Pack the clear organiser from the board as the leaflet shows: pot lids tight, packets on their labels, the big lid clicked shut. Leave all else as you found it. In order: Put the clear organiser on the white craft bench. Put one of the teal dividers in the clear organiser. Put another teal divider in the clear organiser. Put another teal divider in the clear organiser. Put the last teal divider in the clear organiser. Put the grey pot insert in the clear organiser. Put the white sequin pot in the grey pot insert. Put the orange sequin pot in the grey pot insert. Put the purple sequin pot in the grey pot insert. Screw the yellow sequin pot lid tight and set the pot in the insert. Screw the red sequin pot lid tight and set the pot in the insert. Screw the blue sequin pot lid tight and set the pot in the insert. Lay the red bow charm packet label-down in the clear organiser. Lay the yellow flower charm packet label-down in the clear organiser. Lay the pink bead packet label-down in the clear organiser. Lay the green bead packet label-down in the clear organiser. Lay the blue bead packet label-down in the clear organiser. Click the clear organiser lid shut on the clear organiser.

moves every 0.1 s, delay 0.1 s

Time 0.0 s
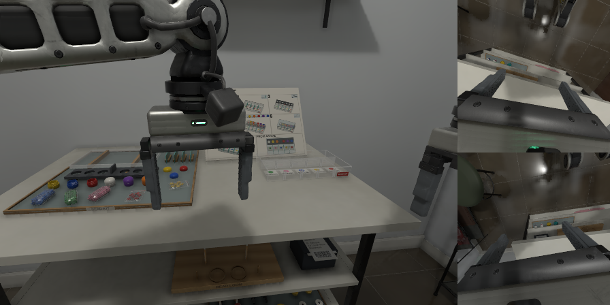C521 R591555323500600500402500481110e619511257 L492546316500600500402500481110e431502278 E488520

hold
R500499500 L500499500
R500495500e500495500 L500495500e500495500
R500490500e500490500 L500491500e500490500
R500486500e500486500 L500486500e500486500
R500483500e500483500 L500483500e500483500
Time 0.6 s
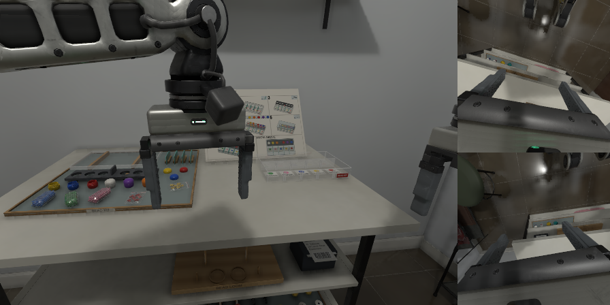C521 R591555323500600500402500481110e619510257 L492546316500600500402500481110e431502278 E488520

R500478500e500479500 L500478500e500480500
R500474500e499477500 L500474500e501477499
R500476500e499477500 L500476500e501478499
R500479500e500479500 L500479500e500479500
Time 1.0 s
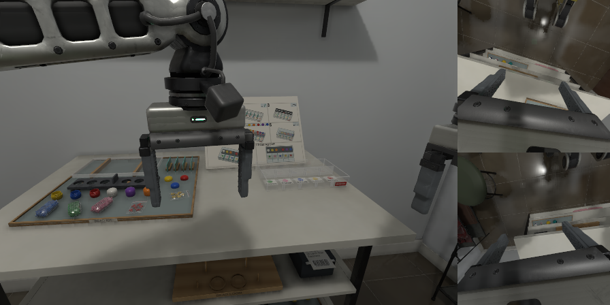C521 R591554323500600500402500481110e618510257 L491544316500600500402500481110e431502278 E488520

R500479500e500479500 L500479500e500479500
R500479500e500479500 L500478500e500479500
R500480500e500480500 L500480500e500480500
R500480500e500480500 L501480500e500480500
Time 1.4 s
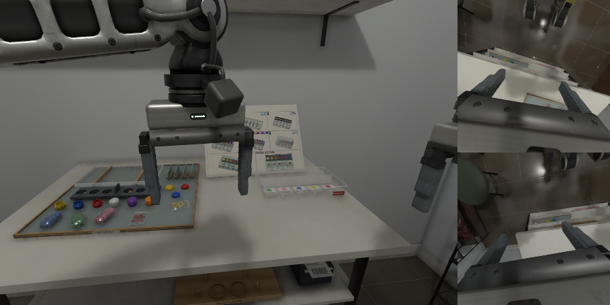C521 R591553323500600500402500481110e618510257 L491544316500600500402500481110e431501278 E488520

R500480500e500480500 L500481500e500480500
R500481500e500480500 L500481500e500480500
R500480500e500480500 L500480500e500480500
R500480500e500480500 L500479500e500480500
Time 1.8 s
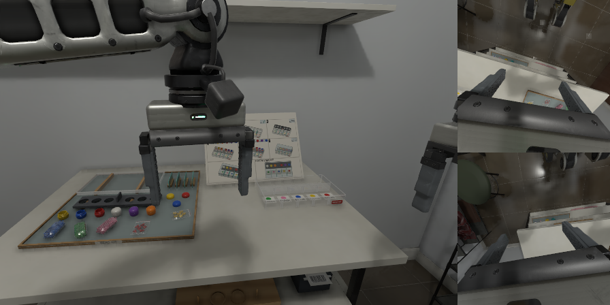C521 R591553323500600500402500481110e618509257 L491544316500600500402500481110e431500278 E488520

R500480500e500480500 L500480500e500480500
R500480500e500480500 L500480500e500480500
R500480500e500480500 L500480500e500480500
R500481500e500481500 L500481500e499480500
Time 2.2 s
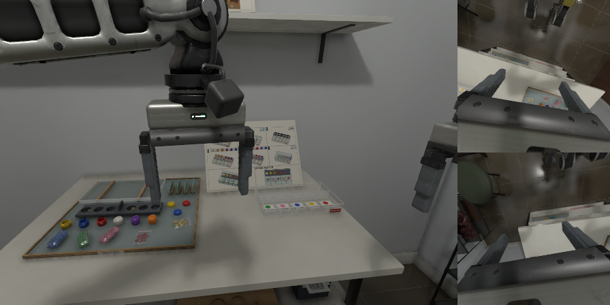C521 R591553323500600500402500481110e618510257 L491544316500600500402500481110e431501278 E488520

R500481500e500480500 L500481500e500480500
R500480500e500480500 L500480500e500480500
R500480500e500480500 L500480500e500480500
R500480500e500480500 L500480500e500480500
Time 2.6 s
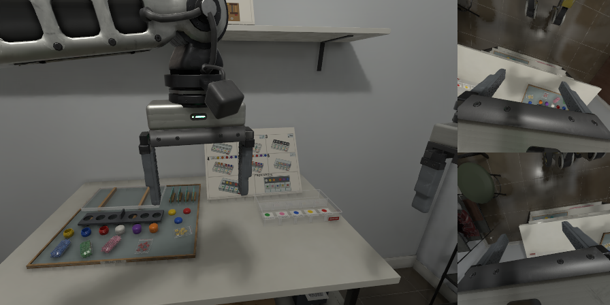C521 R591553323500600500402500481110e618510257 L491544316500600500402500481110e431501278 E488520

R500481500e500480500 L500481500e500480500
R500480500e500480500 L500480500e500480500
R500480500e500480500 L500480500e500480500
R500480500e500480500 L500480500e500480500
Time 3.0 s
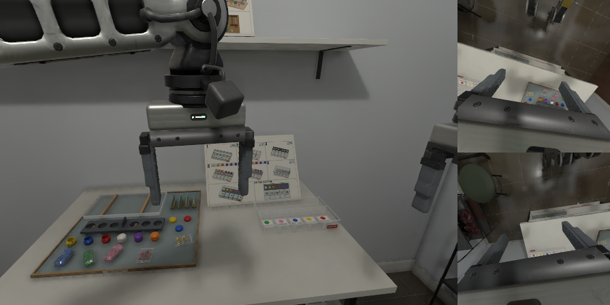C521 R591553323500600500402500481110e618508257 L491544316500600500402500481110e431500278 E488520

R500482500e501481500 L500482500e499481501
R500486500e502483500 L500486500e498481501
R500491500e501488500 L500491500e499487501
R500495500 L500495500e499494500
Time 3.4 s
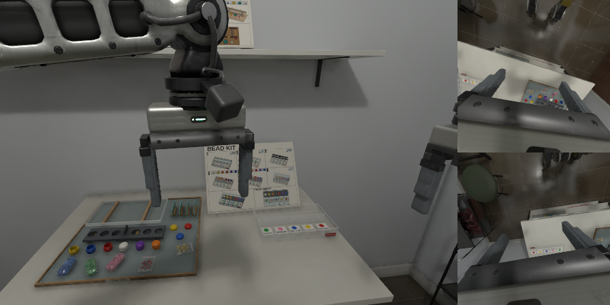C521 R591555323500600500402500481110e619510257 L492545316500600500402500481110e431502278 E488520

hold
R500499500
hold
hold
L495507503500490500500
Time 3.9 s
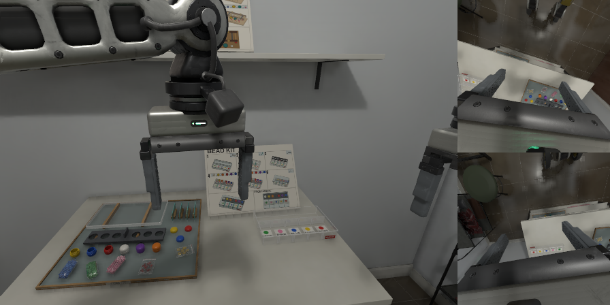C521 R591555323500600500402500481110e619511257 L492546316500600500402500481110e431502278 E488520

L489516506500480500500
L483523509500470500500
L479527511500463500500
L478530512500461500500
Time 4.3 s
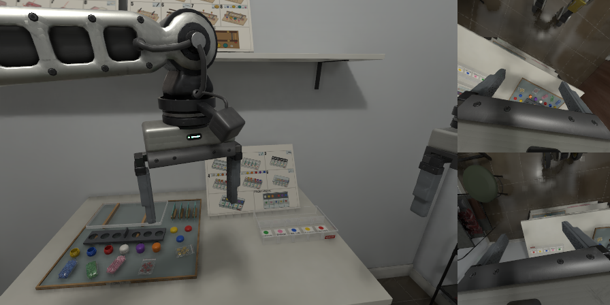C521 R591555323500600500402500481110e619510257 L487552318500600500410500456110e428504279 E488520

L478531512500460500500e487505498
L478530511500460500500e489504498
L478529511500460500500e489505499
L478530512500460500500e490507500
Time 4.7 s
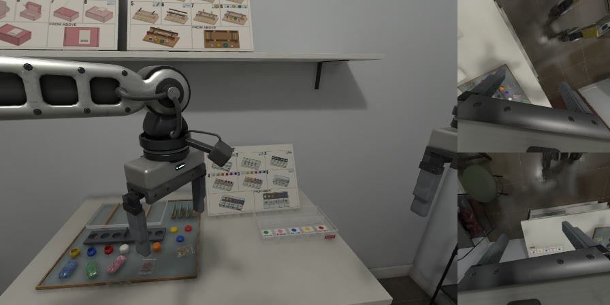C521 R591555323500600500402500481110e619510257 L478565323500600500451499413110e422506278 E488520

L478530512501460500500
L479530512501460500500
L479530512500460500500
L478530512500460500500
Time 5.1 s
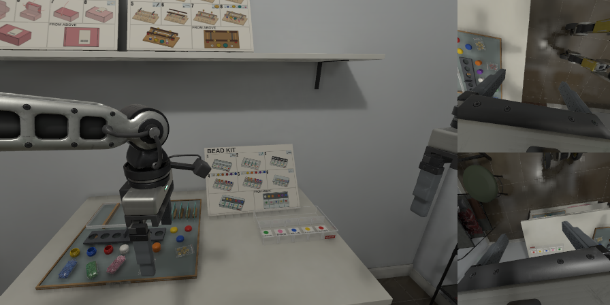C521 R591555323500600500402500481110e619510257 L470577328500600500502500400110e418510279 E488520

L478530512500460500500
L478530512500460500500e498509503
L478530512501460500500e499508503
L479530512501460500500e495516504
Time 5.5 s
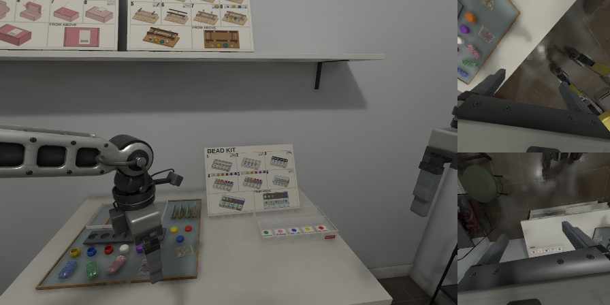C521 R591555323500600500402500481110e619510257 L459592334500600499564499423110e416515280 E488520

L479530512500460500500e493522505
L478531512500460500500e492525504
L478530512500460500500e494523503
L478530511500460500500e496524504
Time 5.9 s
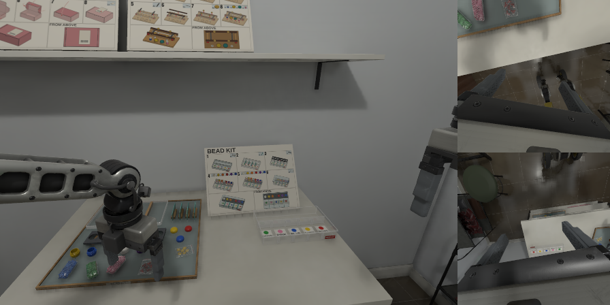C521 R591555323500600500402500481110e619510257 L450605339500600500596500473110e414523282 E488520

L478530512501460500500e495527503
L479530512501461500500
L480529511500462500500
L484523509500470500500
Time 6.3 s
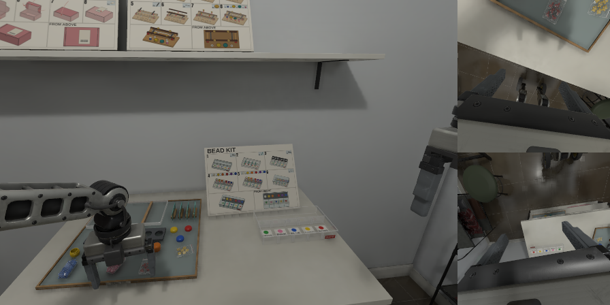C521 R591555323500600500402500481110e619510257 L440618344500600500595500532110e413534284 E488520

L489516506500479500500e501517502
L494508503500489501500e499512500
hold
L500500501501500500500
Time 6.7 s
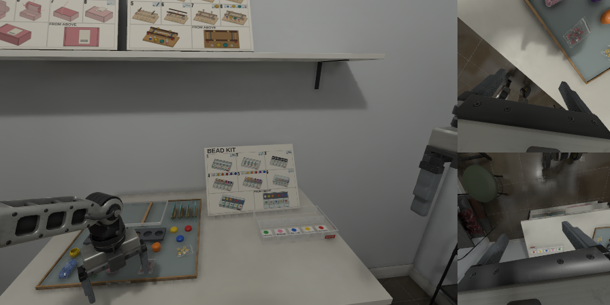C521 R591555323500600500402500481110e619510257 L435626347500600499578500562110e414542285 E488520

hold
L500499500500500500500
hold
L500500500
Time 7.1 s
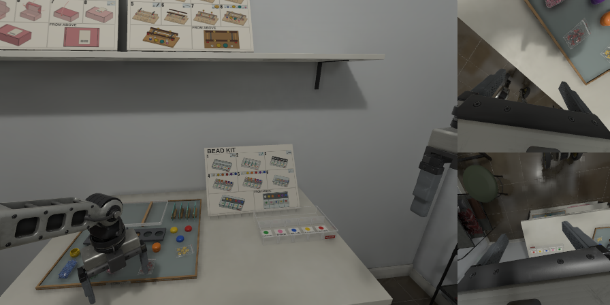C521 R591555323500600500402500481110e619510257 L435626347500600500578500562110e413542285 E488520

R500500501
R500501502501499500500
R499502504503499501500
R499504506505498501500e502502496
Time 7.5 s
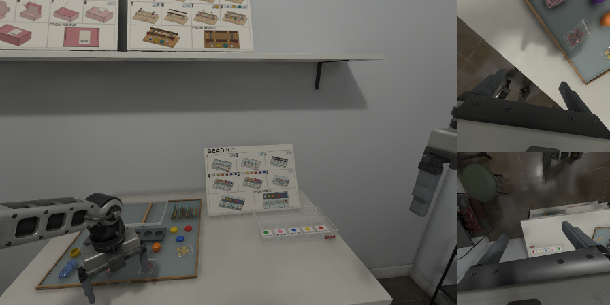C521 R591556323500600501402500481110e619511257 L435626347500600500578500562110e413542285 E488520

R499505509506498501500e501500497
R498505511507497501500e501501497
R497506512508496501500e502502496
R497507514510495501500e503503495
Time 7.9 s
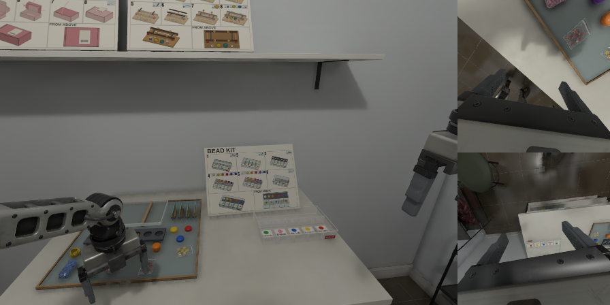C521 R590558327498599510403500477110e619511256 L435626347500600500578500562110e413542285 E488520

R496507516512494502500e503503495
R495507518513493502500e503504494
R494506519514492502500e504505494
R492506520515491502500e504506494
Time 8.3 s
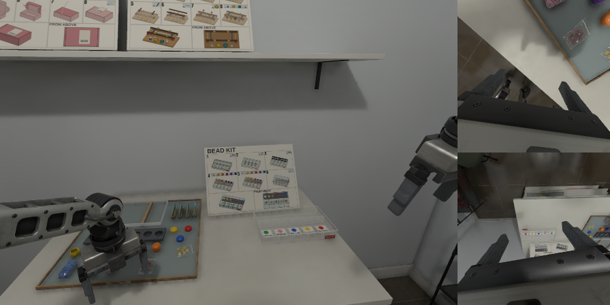C521 R589560334495597525405503469110e620512254 L435626347500600500578500562110e413542285 E488520

R490504520517490502500e504506493
R488503520518489502500e505507492
R486500520520488502500e505507492
R485499520521487502500e505509493
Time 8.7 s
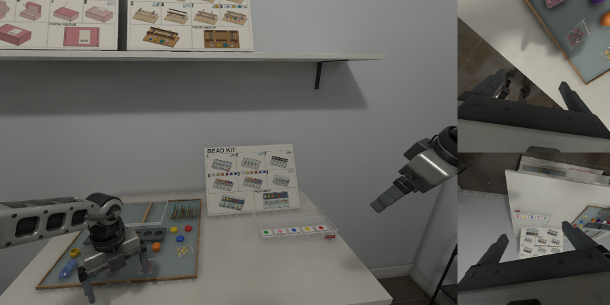C521 R584562343486586549411511455110e622515251 L435626347500600500578500562110e413542285 E488520

R483496519523486501500e505511493
R482494518525485499500e506514494
R480492516527483497500e507518495
R478492515530482495500e507521497
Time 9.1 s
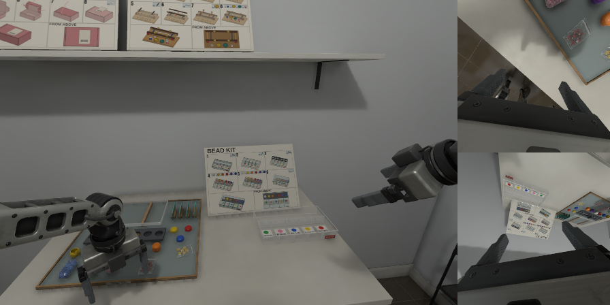C521 R578561351474568569421526445110e624520248 L435626347500600500578500562110e413542285 E488520

R477493512530482493500e506524500
R476494508528482490500e504525504
R475496506526483488500e503525507
R473499503525483487500e502524509
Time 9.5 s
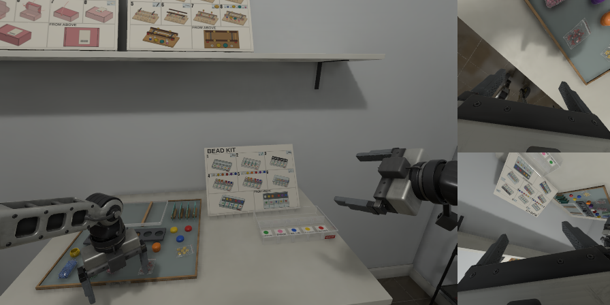C521 R566558356457535583445563445110e627530249 L435626347500600500578500562110e413542285 E488520

R469501500524482486500e501524512
R464502496524482485500
R460503492524481485500
R455506487524480485500
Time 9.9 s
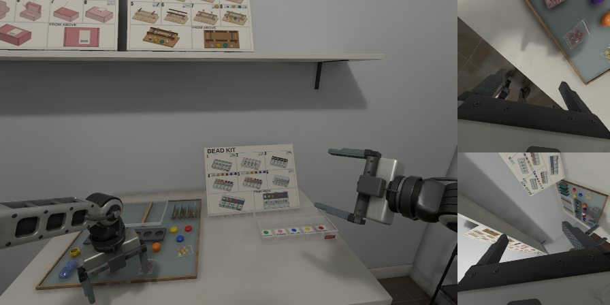C521 R552558356440516579475589462110e627540254 L435626347500600500578500562110e413542285 E488520

R453508482524479484500
R451510477524477484500
R450512472525476483500
R451516468525475483500
